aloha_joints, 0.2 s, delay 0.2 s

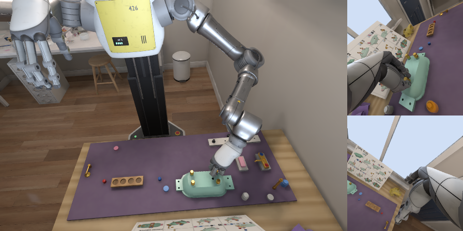R joints 96 55 -52 107 -103 100 -111, 555 -90 568, 0 0 -100, 100 0 0, 104, tips 9 -10 133, 25 112 135, 7 113 135, -11 113 131. L joints 21 54 -33 99 72 -47 -23, 610 322 93, 5 -7 -100, -64 76 -8, 8, tips 16 -37 134, 26 -59 136, 7 -63 136, -11 -46 60. Torso joints 842. Base. Camera 947 163 780, -69 1 -72, 6 100 -5
[0.364, 0.946, -0.583, 1.736, 1.258, -0.828, -0.409, 0.08, 0.016, -0.037, 0.134, 0.026, -0.059, 0.136, 0.007, -0.063, 0.136, -0.011, -0.046, 0.060, 1.669, 0.965, -0.913, 1.872, -1.804, 1.744, -1.934, 1.00, 0.009, -0.010, 0.133, 0.025, 0.112, 0.135, 0.007, 0.113, 0.135, -0.011, 0.113, 0.131, 0.842, 0.000, 0.000, 0.000]

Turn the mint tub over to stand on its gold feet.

[0.366, 0.953, -0.579, 1.745, 1.261, -0.833, -0.403, 0.32, 0.014, -0.025, 0.134, 0.026, -0.074, 0.136, 0.007, -0.075, 0.135, -0.011, -0.045, 0.068, 1.669, 0.965, -0.913, 1.872, -1.804, 1.744, -1.933, 1.00, 0.009, -0.010, 0.133, 0.025, 0.112, 0.135, 0.007, 0.113, 0.135, -0.011, 0.113, 0.131, 0.842, 0.000, 0.000, -0.001]
